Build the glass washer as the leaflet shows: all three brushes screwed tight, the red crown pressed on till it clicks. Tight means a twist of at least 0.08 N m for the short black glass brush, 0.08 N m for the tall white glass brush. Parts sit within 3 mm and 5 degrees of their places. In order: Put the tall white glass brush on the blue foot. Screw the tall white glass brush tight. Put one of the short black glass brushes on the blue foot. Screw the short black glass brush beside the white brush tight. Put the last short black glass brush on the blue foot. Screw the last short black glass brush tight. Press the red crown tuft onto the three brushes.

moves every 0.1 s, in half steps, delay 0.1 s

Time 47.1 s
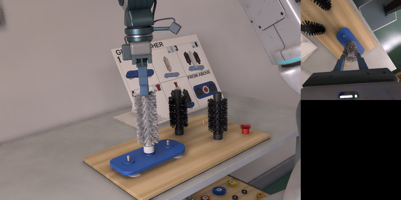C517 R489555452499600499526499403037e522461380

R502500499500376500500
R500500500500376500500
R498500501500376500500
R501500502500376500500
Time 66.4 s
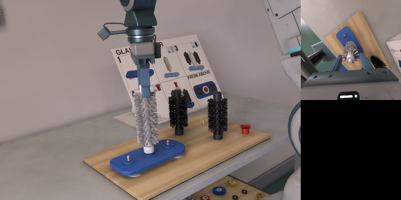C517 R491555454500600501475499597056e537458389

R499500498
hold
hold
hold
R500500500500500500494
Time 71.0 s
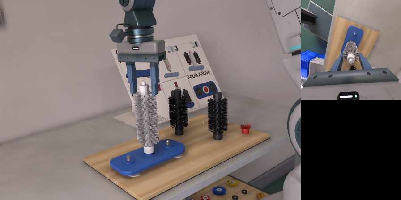C517 R490555455500600500419499559050e539458391

R501500502500582500500
R501500502500584500500
R500500500500584500500
R500500500500582500500
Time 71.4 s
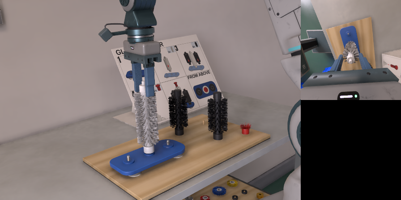C517 R491555454500600500466499594050e537458390

R500500500500582500500
R501500502500582500500
R501500502500582500500
R500500500500582500500
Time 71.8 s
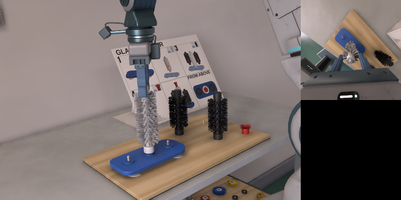C517 R491555454500600501525499597050e535458388

R500500500500582500500
R501500502500582500500
R500500500500582500500
R500500500500582500500
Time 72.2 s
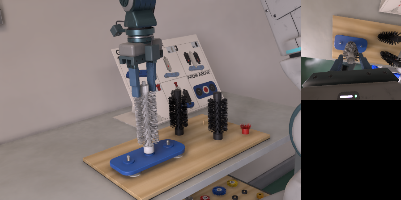C517 R491555453500600500570499572050e534458387

R502500499500582500500
R502500499500584500500
R502500499500584500500
R502500499500582500500
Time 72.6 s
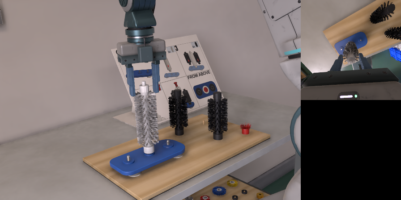C517 R491555452501600500598499520050e532458385

R500500500500582500500
R500500500500582500500
R502500499500582500500
R502500499500582500500
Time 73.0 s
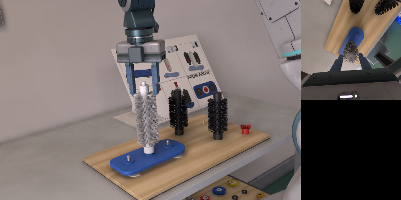C517 R490555452501600500592499462050e530459384

R500500500500582500500
R500500500500582500500
R500500500500582500500
R500500500500584500500
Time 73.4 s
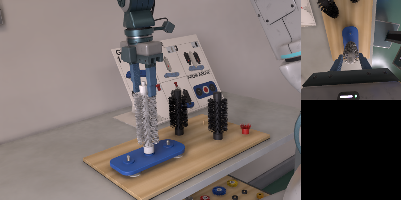C517 R489555452500600499549499413050e526460382

R502500499500582500500
R500500500500582500500
R500500500500582500500
R500500500500582500500
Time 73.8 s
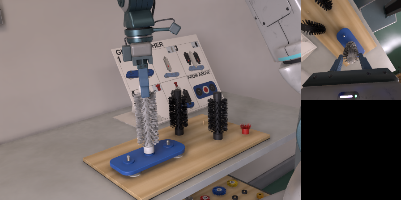C517 R489555453500600499499499400050e524460381

R500500500500582500500
R500500500500582500500
R500500500500582500500
R500502500502584499500
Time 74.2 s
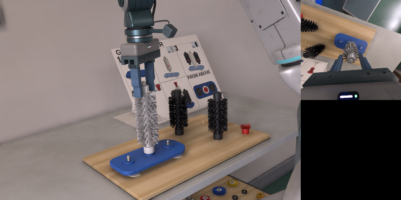C517 R489555453499600499443499418050e521461380

R500502500502572499500
R500500500500548500500
R500500500498528501500
R500500500500520500500
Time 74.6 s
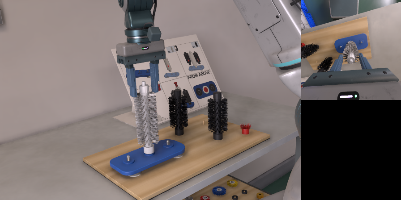C517 R489555454499600500411499455050e518462378

R500500500500518500500
R500500500500520500500
R500500500500518500500
hold
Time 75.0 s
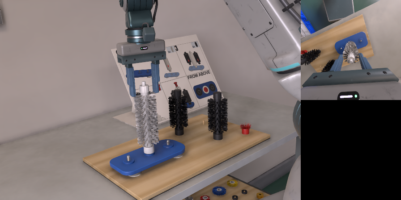C517 R489555454499600500405499470050e510466374

hold
R500500500500500500514
R500500500500500500506
hold
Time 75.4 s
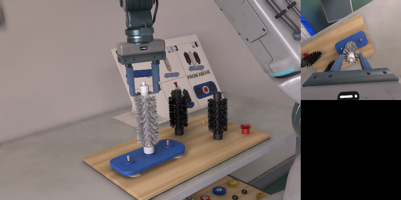C517 R489555454499600500404499472064e509467373

hold
hold
hold
R502500499500486500500
R502500499500440500500
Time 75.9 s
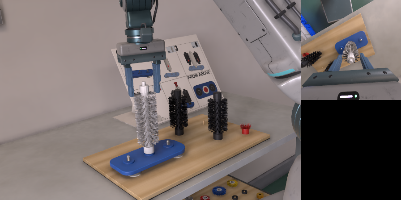C517 R489555454499600500404499471056e509466374

R501500502500398500500
R501498502500378500500
R500498500500374500500
R499500498500374500500
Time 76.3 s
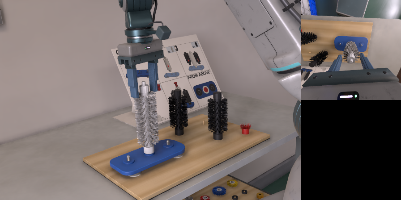C517 R489555454499600499437499422056e514464376

R500500500500374500500
R500500500500374500500
R500498500500376500500
R500500500500376500500
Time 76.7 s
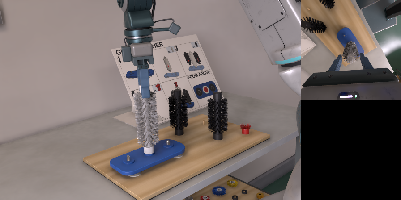C517 R489555452500600499523499403056e522461380

R501500502500374500500
R501500502500374500500
R500498500500376500500
R500500500500376500500
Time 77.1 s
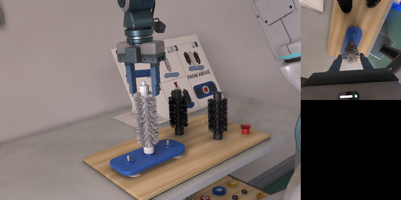C517 R490555452501600500591499458056e527459382

R500500500500374500500
R498500501500374500500
R500500500499374498500
R500500500499390498500
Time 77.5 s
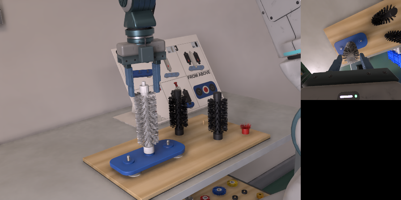C517 R491555453501600501589499545056e532459385

R500500500500434500500
hold
hold
hold
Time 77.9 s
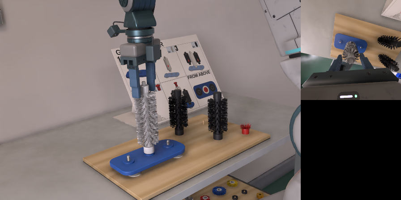C517 R491555453501600501555499583056e533458387

hold
R500500500500500500494
hold
R500500500500500500494
hold
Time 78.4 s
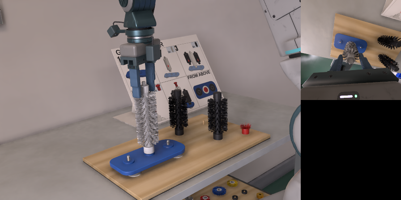C517 R491555453501600501556499583051e533458387

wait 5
R500500500500500500515
R500500500500500500506
hold
hold
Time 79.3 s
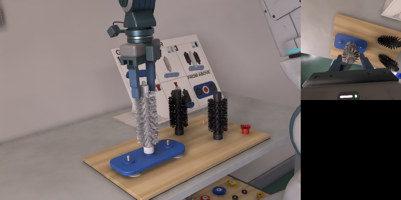C517 R491555453501600501556499583057e533458387

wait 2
R500500500500486500500
R500500500500442500500
R500500500500400500500
R502498499500382500500
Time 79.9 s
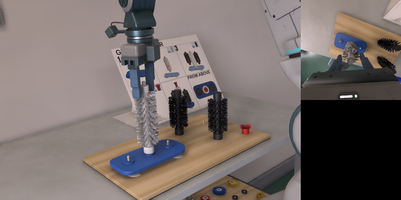C517 R491556454500600501532499595057e535458388

R502500499500380500500
R500500500500378500500
R500500500500378500500
R500500500500378500500
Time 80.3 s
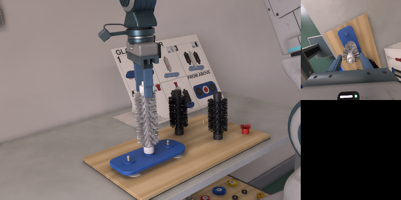C517 R491555454500600501458499591057e537458390

R502500499500394500500
R500500500500438500500
R499500498500478500500
hold
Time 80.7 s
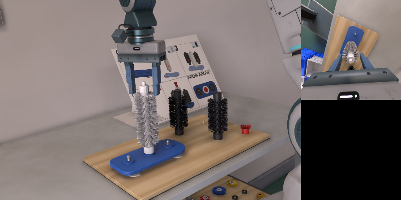C517 R490555455499600500409499540057e539459392

hold
hold
R501500502500500500494
hold
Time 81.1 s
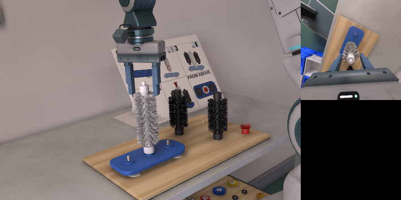C517 R490556455499600500408499540054e539459392

R500500500500500500494
hold
R500500500500500500494
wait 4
R500500500500510500500
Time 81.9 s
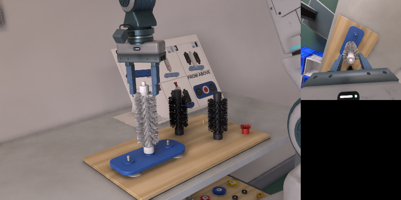C517 R490556455499600500408499540051e539459392

R500500500500540500500
R500500500501568502500
R498500501500580500504
R500500500500582500500
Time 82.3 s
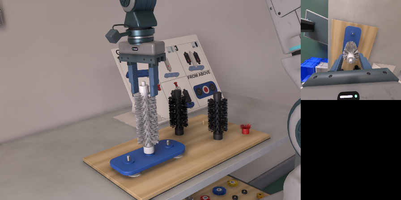C517 R490556455499600501432499573050e538458391

R500500500500582500500
R499498498500582500500
R500500500500582500500
R500500500500584500500
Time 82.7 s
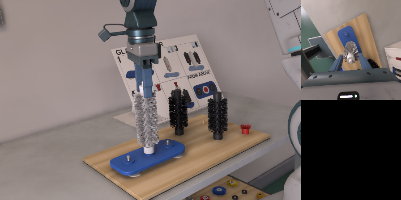C517 R491556454500600501484499599050e537458389

R500500500500584500500
R500500500500582500500
R499500498500582500500
R499500498500582500500
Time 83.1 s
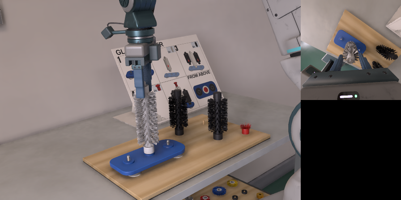C517 R491556453500600501536498593050e535458388

R500500500500582500500
R500500500498582501500
R500500500498582501500
R500500500500582500500
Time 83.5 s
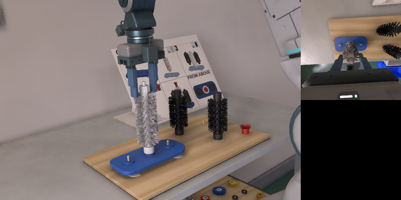C517 R491556453501600500586499551050e533458386

R499500498500582500500
R499500498500584500500
R500500500500584500500
R500500500500582500500
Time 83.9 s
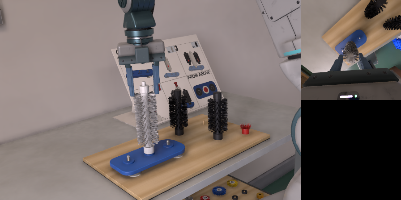C517 R490556452501600500600499493050e531459385

R500500500500582500500
R500500500500582500500
R500500500500582500500
R500500500500582500500
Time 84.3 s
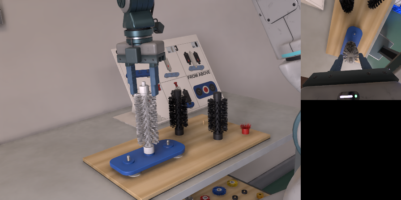C517 R490556452501600499579498439050e528459384

R500500500500582500500
R500500500502582499500
R500500500502582499500
R500500500500582500500
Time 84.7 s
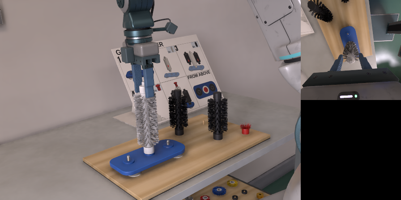C517 R489556452501600499531499405050e525460382

R500500500500582500500
R500500500500582500500
R500500500500582500500
R500500500500584500500
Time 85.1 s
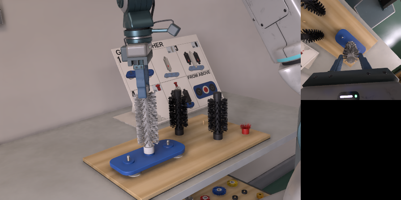C517 R488556453500600499473499404050e522461381

R502500499500584500500
R502500499500582500500
R502500499500582500500
R500500500500574500500
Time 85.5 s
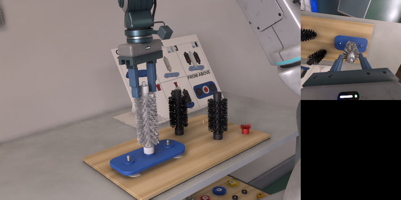C517 R489556454499600499428499430050e520462379

R500500500500552500500
R500500500500532500500
R500500500500522500500
R500500500500520500500
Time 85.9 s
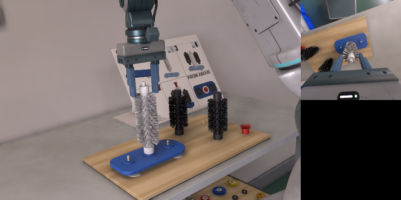C517 R489556454499600499409498459050e517463378

R500500500500520500500
R499500498502518499500
hold
hold
